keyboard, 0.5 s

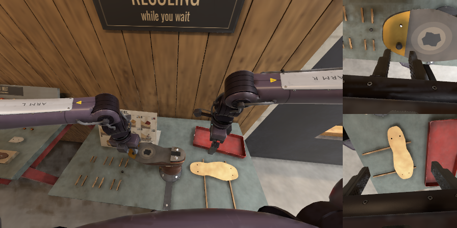R 179 452 260, 0 100 0, 27 0 96, 110. L -190 519 239, 0 100 0, 99 0 -10, 32. Base. Camera 800, 0 74 68, 100 0 0

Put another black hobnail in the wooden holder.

L> a1 f10 w3
